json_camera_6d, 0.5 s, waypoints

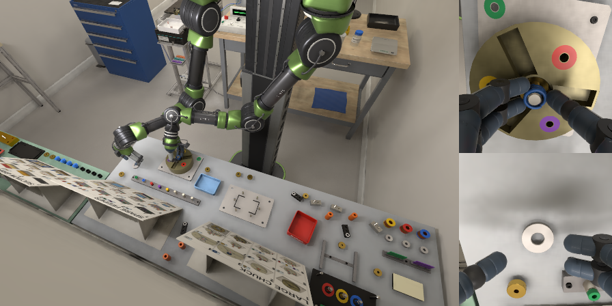R -498 42 1122, 4 58 81, 94 26 -23, 50, tips 0 -34 131, 12 33 132, -12 33 132. L -257 18 1092, 5 58 81, -34 78 -53, 17, tips 0 19 146, 12 -14 146, -12 -16 147. Base. Camera 1808, -4 -58 -81
{"right": {"position": [-0.498, 0.042, 1.122], "rotation": [0.343, -0.774, 0.532, 0.938, 0.257, -0.231], "gripper": 0.050, "thumb": [0.000, -0.034, 0.131], "index": [0.012, 0.033, 0.132], "middle": [-0.012, 0.033, 0.132]}, "left": {"position": [-0.257, 0.018, 1.092], "rotation": [0.940, 0.250, -0.233, -0.339, 0.777, -0.531], "gripper": 0.017, "thumb": [0.000, 0.019, 0.146], "index": [0.012, -0.014, 0.146], "middle": [-0.012, -0.016, 0.147]}, "base": [0.000, 0.000, 0.000]}

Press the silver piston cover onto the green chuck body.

{"right": {"position": [-0.498, 0.042, 1.122], "rotation": [0.343, -0.775, 0.532, 0.939, 0.258, -0.229], "gripper": 0.050, "thumb": [0.000, -0.034, 0.131], "index": [0.012, 0.033, 0.132], "middle": [-0.012, 0.033, 0.132]}, "left": {"position": [-0.257, 0.018, 1.091], "rotation": [0.941, 0.249, -0.231, -0.336, 0.778, -0.531], "gripper": 0.034, "thumb": [0.000, 0.026, 0.146], "index": [0.012, -0.024, 0.146], "middle": [-0.012, -0.026, 0.147]}, "base": [0.000, 0.000, 0.000]}
